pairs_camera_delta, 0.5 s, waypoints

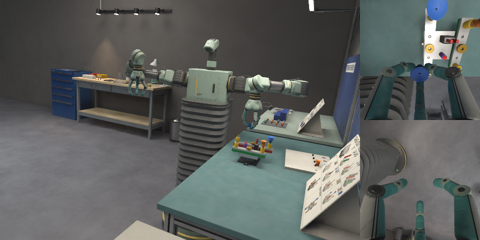R -285 -177 1751, -7 97 23, -94 -15 32, 63, tips 0 -39 147, 34 20 147, -34 20 147. L 403 31 1487, -6 97 22, 6 23 -97, 23, tips 0 19 146, 17 -10 146, -17 -10 146. Base. Camera 513, 7 -97 -23

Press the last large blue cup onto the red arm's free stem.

R: position x=-1 y=+0 z=+0 rotation rx=-0.1 ry=+0.0 rz=-0.1 grip=-1 thumb thumb_x=+0 thumb_y=-1 thumb_z=+0 index index_x=+0 index_y=+0 index_z=+0 middle middle_x=+0 middle_y=+0 middle_z=+0 | L: position x=-69 y=+18 z=+3 rotation rx=+0.3 ry=-0.1 rz=+0.6 grip=-15 thumb thumb_x=+0 thumb_y=-12 thumb_z=-6 index index_x=-15 index_y=+10 index_z=-8 middle middle_x=+16 middle_y=+9 middle_z=-8 | base forward=+0 left=+0 turn_left=+0.0
